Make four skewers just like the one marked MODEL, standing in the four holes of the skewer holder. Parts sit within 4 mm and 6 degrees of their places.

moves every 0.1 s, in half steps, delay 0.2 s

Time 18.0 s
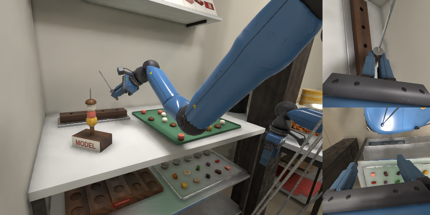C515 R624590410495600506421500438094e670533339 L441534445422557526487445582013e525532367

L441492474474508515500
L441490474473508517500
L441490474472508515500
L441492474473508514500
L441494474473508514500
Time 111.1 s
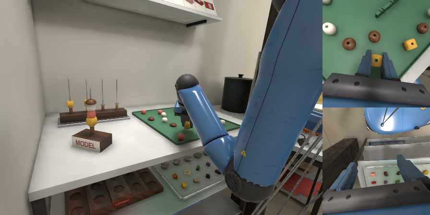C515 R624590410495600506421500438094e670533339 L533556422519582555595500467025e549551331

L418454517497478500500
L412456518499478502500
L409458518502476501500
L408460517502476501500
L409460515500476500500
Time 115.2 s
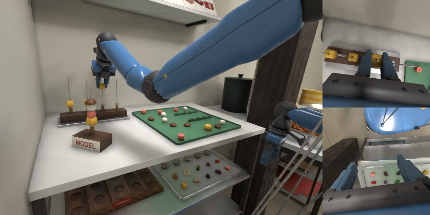C515 R624590410495600506421500438094e670533339 L429529450471582549586500551025e500513371

L500546500
L499538502
L500530500
L500522500
L500514500
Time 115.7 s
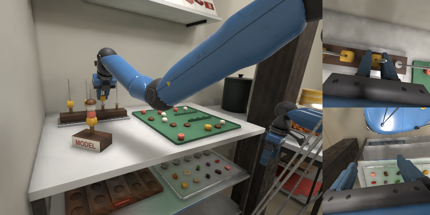C515 R624590410495600506421500438094e670533339 L429542450471582549586500551025e502517369

L500510500
L500506500
hold
hold
hold
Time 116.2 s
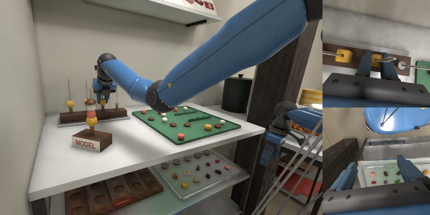C515 R624590410495600506421500438094e670533339 L429545450471582549586500551025e503517368

hold
L500502500500500500515
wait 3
L499498502
hold
hold
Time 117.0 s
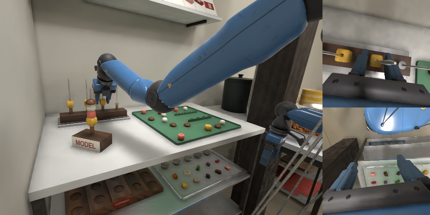C515 R624590410496600506421500438094e670533339 L429545450471582549586500551040e503517368

hold
L503494497
L504490493
L507484485
L512476476
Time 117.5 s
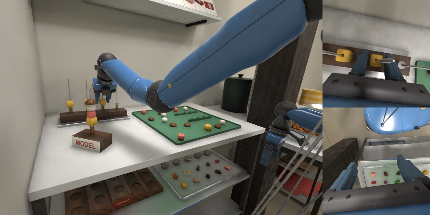C515 R624590410495600506421500438094e670533339 L429544450471582549586500551040e503518368

L517468470
L524462465
L543462468500504500500
L561466478500508500500
L578486503498514499500
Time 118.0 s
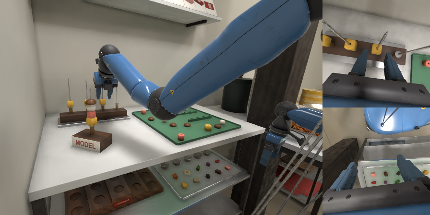C515 R624590410496600506421500438094e670533339 L436535442471582550587500550040e506523364

L589508528498520499500
L589522541500522500500
L587524542500522500500
L586522541500522500500
L586518541501522498500
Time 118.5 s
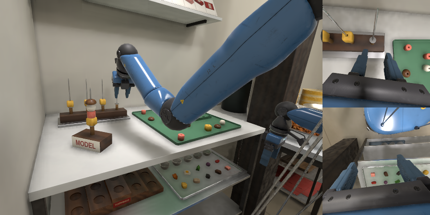C515 R624590410496600506421500438094e670533339 L459537448480582554594501534040e516530365

L585518542500520497500
L582516548500520500500
L581516553500520500500
L579518556500518500500
L575516557500518500500
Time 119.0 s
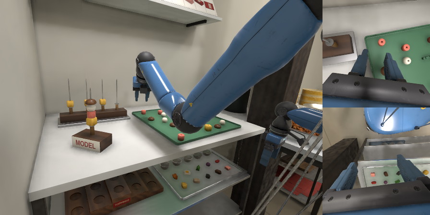C515 R624590410496600506421500438094e670533339 L482542461491582557599500515040e524532368

L572516560500518500500
L573516562501516498500
L575518560501516498500
L575516560500516500500
L576514562500516500500
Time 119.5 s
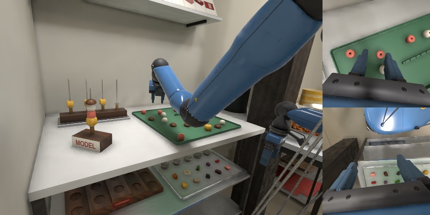C515 R624590410496600506421500438094e670533339 L502547478501582557600500499040e531528376

L576514562500518500500
L576516559500518500500
L570516554503516500500
L561518546503514500500
L538526529500508500500
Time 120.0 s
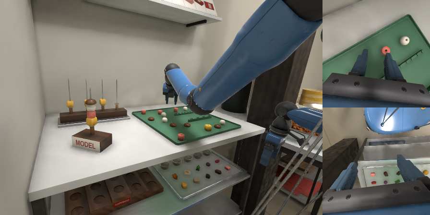C515 R624590410496600506421500438094e670533339 L523551495510582556599500483040e537521386

L514534514
L502538504
L499534502
L500526500
L500514500
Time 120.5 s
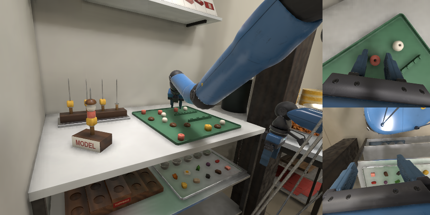C515 R624590410496600506421500438094e670533339 L528560499512582556598500480040e539518389

L500508500
hold
hold
hold
L500498500500502500482
hold
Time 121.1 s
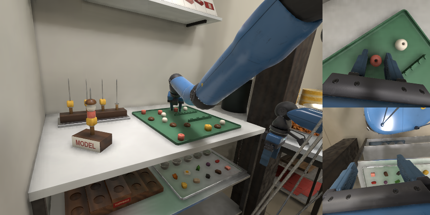C515 R624590410495600506421500438094e670533339 L528563499512582556598500480040e539518388

hold
hold
hold
hold
hold
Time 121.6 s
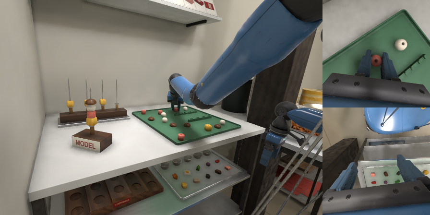C515 R624590410495600506421500438094e670533339 L528562499512582556598500479025e539518389

L501500498500500500495
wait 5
L500502500
hold
hold
L500496500
L500488500
L500474500
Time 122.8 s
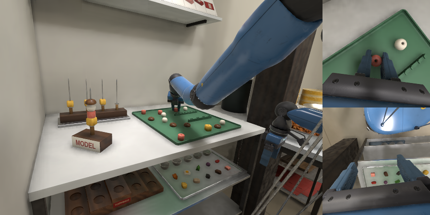C515 R624590410495600506421500438094e670533339 L528562499512582556598500479025e539518388

L495462496500498500500
L482454485500496500500
L463452469500492500500
L445454456500488500500
L434460447500486500500
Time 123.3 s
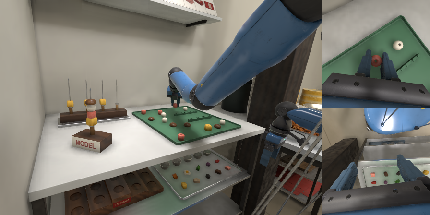C515 R624590410495600505421500438094e670533339 L524552496510582557598500482025e537520387

L428466442500486500500
L424468441500486500500
L424468441498486499500
L427470441498486499500
L427470441500484500500
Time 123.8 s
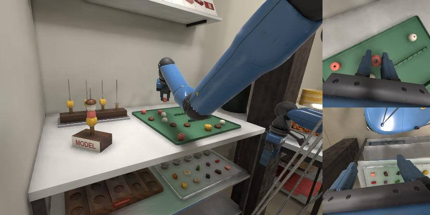C515 R624590410495600506421500438094e670533339 L505542480503582558600500495025e531526378

L427470441500484500500
L427466444499486502500
L427466444499486502500
L426464445500484500500
L426466445498484499500
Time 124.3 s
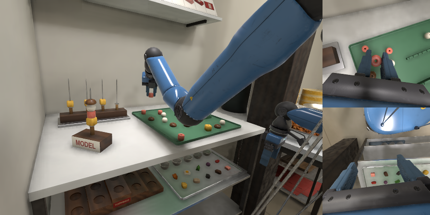C515 R624590410495600506421500438094e670533339 L485533464494582557600500509025e523528372

L425468450500486500500
L422468453500486500500
L418470455500486500500
L413472458500488500500
L413472461499488502500
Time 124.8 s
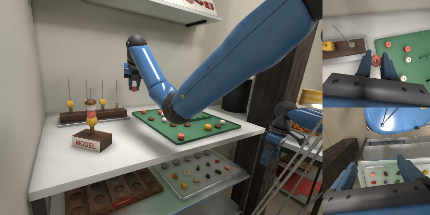C515 R624590410495600506421500438094e670533339 L463525450487582556597500523025e513525369

L414474462499486502500
L416476463500486500500
L413476464500486500500
L412474462500486500500
L413472461500488500500
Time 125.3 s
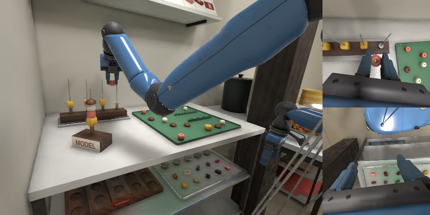C515 R624590410495600506421500438094e670533339 L439518439480582554594500535025e500517366

L414472459500488503500
L415474458500486503500
L414478462500486500500
L411480472500488500500
L421486491500490500500
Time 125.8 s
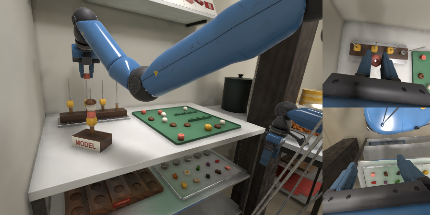C515 R624590410495600506421500438094e670533339 L415511428474582551589500546025e488506362

L434494510
L455502522500496503500
L472506527
L488510521
L497510510
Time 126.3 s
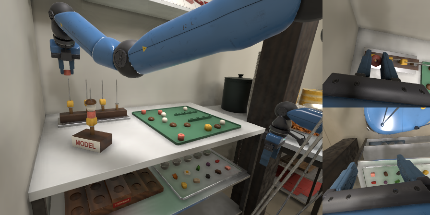C515 R624590410495600506421500438094e670533339 L399510430471582549586500551025e481491363

L500508503
hold
hold
hold
L503500503
L503504503
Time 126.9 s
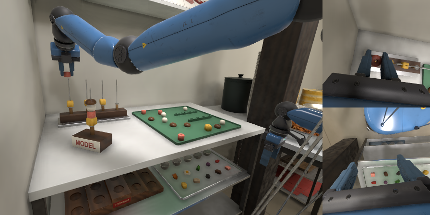C515 R624590410495600506421500438094e670533339 L399512431470582549586500551025e481490364

L502510504
L500512503
L500512500
L501514498
L501520498
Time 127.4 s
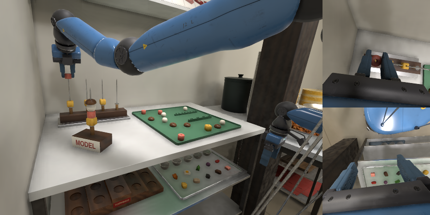C515 R624590410495600506421500438094e670533339 L399514432471582549586500551025e481491364

L500526500
L500538500
L502550501
L502554501
L500550500
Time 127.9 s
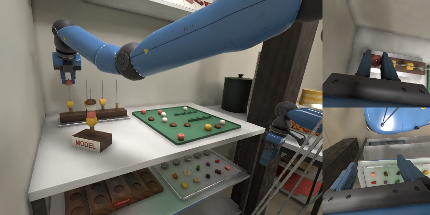C515 R624590410495600506421500438094e670533339 L399523432471582549586500551025e483496363

L500546500
L499538502
L502530501
L500524500
L500518500
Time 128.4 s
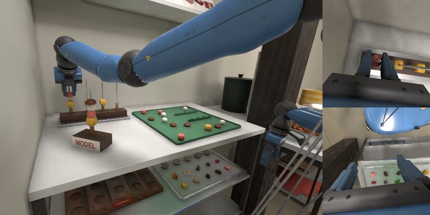C515 R624590410495600506421500438094e670533339 L399535432471582549586500551025e484499362

L500510500
L501506498
hold
hold
hold
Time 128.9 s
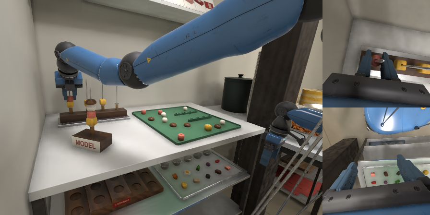C515 R624590410495600506421500438094e670533339 L399538432470582550586500551025e484500362

L500500500500500500517
hold
hold
hold
hold
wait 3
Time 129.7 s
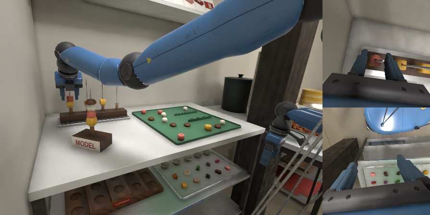C515 R624590410495600506421500438094e670533339 L399538432470582549586500551042e484500362

hold
hold
L500498500
hold
L500498500
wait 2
L503496497
L504490493
L509482484
L514476478
L517468470
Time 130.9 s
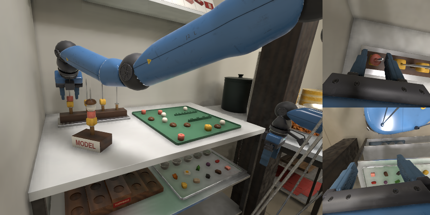C515 R624590410496600506421500438094e670533339 L400536431470582550586500551042e485502361

L524460465
L540458468500502497500
L556464479500506497500
L572486508500510500500
L584510534500512500500
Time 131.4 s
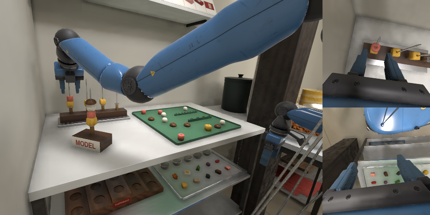C515 R624590410496600506421500438094e670533339 L407527423471582550586500550042e489511357

L586520546498512499500
L585522548498512499500
L584518547500512500500
L585516545500514500500
L585516542500514500500
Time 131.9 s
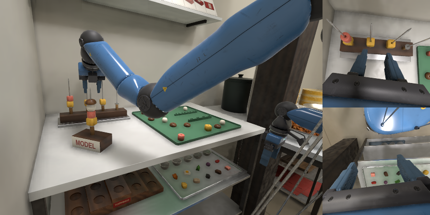C515 R624590410496600506421500438094e670533339 L430530433476582552591500541042e501522361

L585518542501512498500
L585518542501512498500
L585518542500512500500
L586518544500512500500
L586518544500512500500
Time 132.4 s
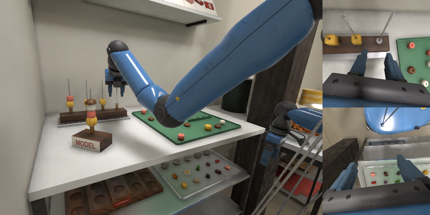C515 R624590410496600506421500438094e670533339 L453534445483582555596500530042e512528364

L588518545500514500500
L586516546500514500500
L585516548500514497500
L581512550501514498500
L578512553500514500500
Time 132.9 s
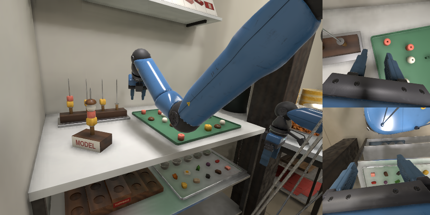C515 R624590410496600506421500438094e670533339 L477539457489582556598500518042e523531368

L577512554500514500500
L578512560500516500500
L579512561500516500500
L579512558500516500500
L577512557501516498500
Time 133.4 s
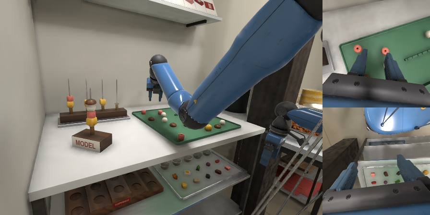C515 R624590410496600506421500438094e670533339 L499543473498582557600500504042e531529375

L577514557501516498500
L579514558500516500500
L577516557500514500500
L575516557502514501500
L576516556503516500500
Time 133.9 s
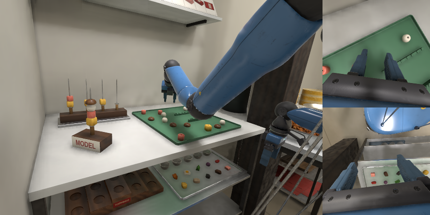C515 R624590410496600506421500438094e670533339 L520547490507582557599500489042e538523384

L576516556501516498500
L571516552500514500500
L562518544500512500500
L541528529500508500500
L518536513
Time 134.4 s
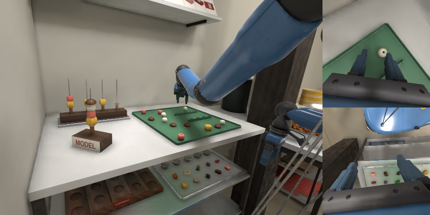C515 R624590410496600506421500438094e670533339 L540552505514582555597500475042e544511395

L503536503
L497532500
L497524500
L498516499
hold
